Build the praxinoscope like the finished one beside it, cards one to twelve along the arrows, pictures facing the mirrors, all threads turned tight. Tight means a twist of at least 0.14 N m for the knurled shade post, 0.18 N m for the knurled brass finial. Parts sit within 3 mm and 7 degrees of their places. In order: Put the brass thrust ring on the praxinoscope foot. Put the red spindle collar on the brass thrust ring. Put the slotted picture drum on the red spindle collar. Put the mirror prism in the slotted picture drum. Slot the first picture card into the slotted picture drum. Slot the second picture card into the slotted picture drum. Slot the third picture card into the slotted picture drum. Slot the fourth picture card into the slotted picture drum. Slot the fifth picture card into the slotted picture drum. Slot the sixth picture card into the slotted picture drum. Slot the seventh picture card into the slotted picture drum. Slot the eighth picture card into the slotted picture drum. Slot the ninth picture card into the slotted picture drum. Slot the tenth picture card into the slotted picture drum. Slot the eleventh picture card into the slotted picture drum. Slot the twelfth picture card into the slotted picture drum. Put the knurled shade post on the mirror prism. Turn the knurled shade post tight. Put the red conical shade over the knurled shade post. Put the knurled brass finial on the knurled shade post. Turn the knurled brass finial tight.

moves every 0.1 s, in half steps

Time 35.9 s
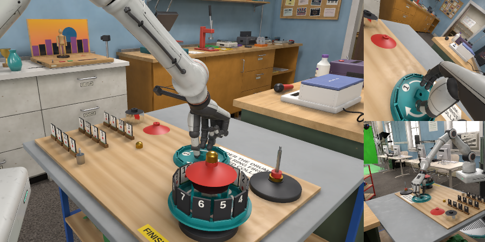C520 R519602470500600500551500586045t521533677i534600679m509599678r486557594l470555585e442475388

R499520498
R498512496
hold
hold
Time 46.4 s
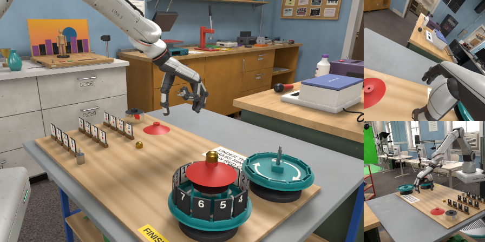C520 R500579504501600500592499540094t521509677i534624678m509624678r486557594l470556584e424473402

R431512576501480502500
R431512576501480502500
R431512576502480499500
R430512579502478499500
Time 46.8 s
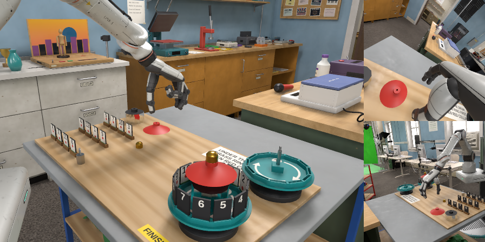C520 R485582521501600500584499554094t521509677i534624678m509624678r486557594l470556584e421479410

R430512579503478501500
R431512576503480501500
R431512576503480501500
R433512575503480501500
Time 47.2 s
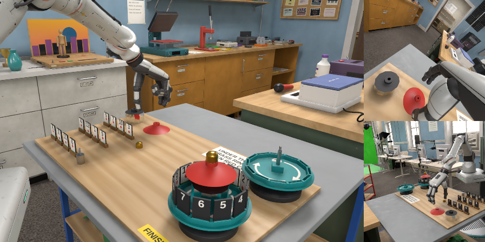C520 R470585539501600499575500566094t521509677i534624678m509624678r486557594l470556584e417487419

R433512575503480501500
R432512578503480501500
R435512574503482501500
R449510558503486501500
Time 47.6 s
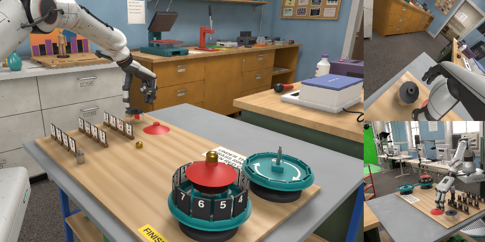C520 R455589556500600499564500577094t521509677i534624678m509624678r486557594l470556584e414499428

R461510542503488501500
R480512522
R494516505
R503512496
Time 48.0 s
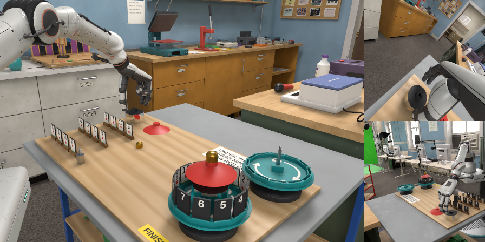C520 R451592560500600500561500579094t521509677i534624678m509624678r486557594l470556584e412506432

R503504496
hold
R499498498
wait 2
R498514496
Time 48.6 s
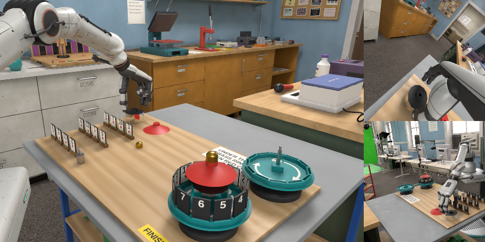C520 R451593560500600500561500579094t521509677i534624678m509624678r486557594l470556584e413506432

R495532496
R495542496
R498534496
R500520496
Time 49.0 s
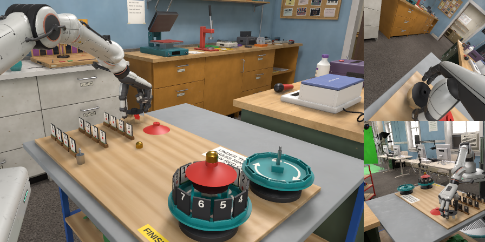C520 R451601560500600500561500579094t521509677i534624678m509624678r486557594l470556584e413509433

hold
hold
hold
Rt501502500i500497500m500497500
Rt501504500i500495500m500495500
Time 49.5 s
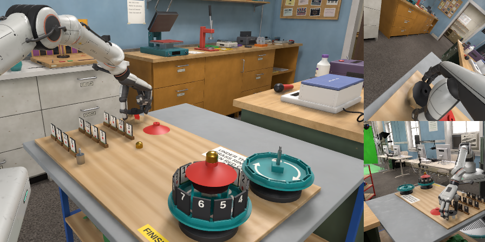C520 R451602560500600500561500579093t521509677i534623678m509623678r486557594l470556584e413509433

Ri500495500m500495500
Rt500504500i500495500m500495500
Rt500504500i500495500m500495500
Rt500504500i500495500m500495500
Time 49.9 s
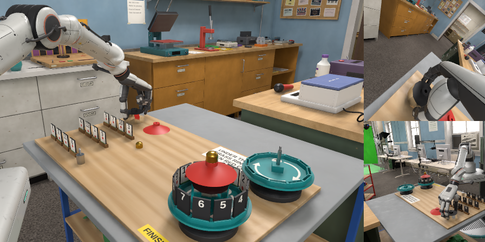C520 R451602560500600500561500579081t522514677i534616678m509617678r486557594l470556584e413509433

Rt500504500i500495500m500495500
Rt500499500i499500500m500495500
Rt500502500i500499500m500499500
Rt500509499i500496499m500497499r500500497l500500498
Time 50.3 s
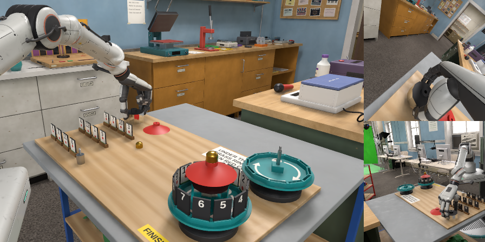C520 R451602560500600500561500579078t522515677i534614678m509613678r486557594l470556584e413509433

Rt501516499i500493500m500495499r500500496l501500496
Rt501516499m500494499r500500496
R499492498t501517499i499491500m500492499r500500496l501501496
R499476498500498500500i499491499m500491498r500500496l501501496
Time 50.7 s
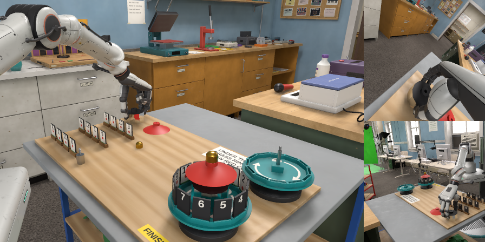C520 R451601560500600500561500579075t521517677i534613678m509613678r486557588l470557579e413509433

R502458495r500501496
R520452474500498500500r500501496l500501497
R540458450500496500500r499501496l500500497
R556466430500494500500r499501496l500501497
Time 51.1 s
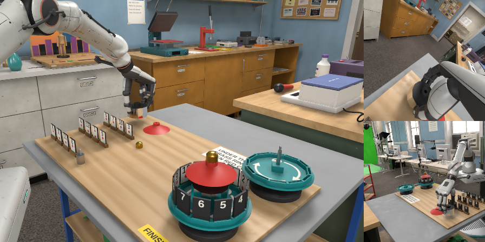C520 R457592553501600501559499581074t521517677i534613678m509612678r486558583l470557575e414500428

R566472419500494500500
R570478417498494501500r500502498l500501498
R569480420499494503500
R567480421498494501500
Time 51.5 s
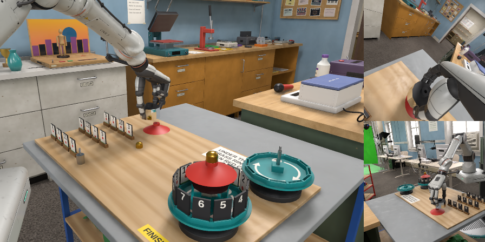C520 R473588535500600501555499584074t521517677i534613678m509612678r486559580l469559573e421486417

R566478419498494501500r499502499l500501499
R566478419498496501500
R570478417500496500500
R570478417500494500500
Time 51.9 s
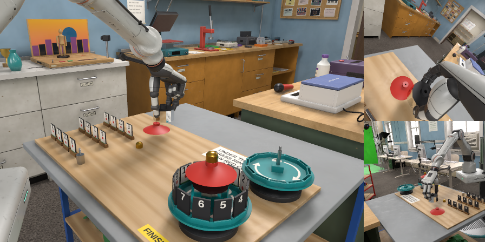C520 R488584518500600501551499586074t521517677i534613678m509612678r486561580l469560572e426478407

R569480420498494501500
R567480421498494501500
R567480421498494501500
R568478418497494499500
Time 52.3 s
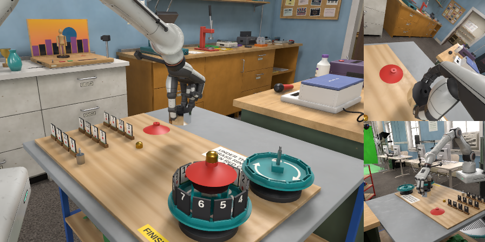C520 R503580501500600501547499588074t521517677i534613678m509612678r486561580l469560572e431473397

R566480419498494501500
R568480418500494500500
R568480418500494500500
R568480418498494501500
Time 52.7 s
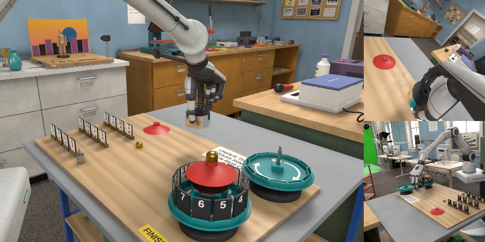C520 R518576483500600501543499590074t521517677i534613678m509612678r486561580l469560572e436471389

R570478417498494501500
R567480421500494500500
R567480421499494498500
R566480419497494499500
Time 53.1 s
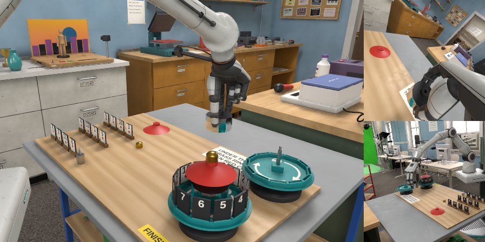C520 R533572466501600501539499592074t521517677i534613678m509612678r486561580l469560572e442472382

R568478418498494501500
R568480418500494500500
R570480417500494500500
R565480421498494501500
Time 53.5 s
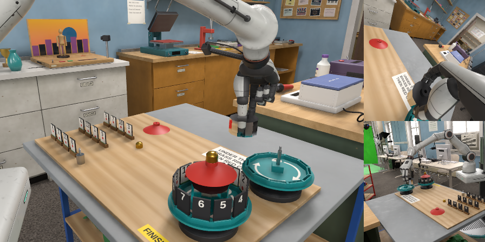C520 R549568448500600501534499594074t521517677i534613678m509612678r486561580l469560572e450475376

R565480421500496500500
R567480421500496500500
R564482422500494500500
R553486437
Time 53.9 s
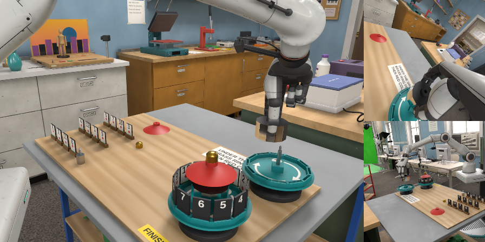C520 R563565431500600501530499595074t521517677i534613678m509612678r486561580l469560572e459482371

R541492452500496500500
R519504477
R504512491497500499500
R496510500
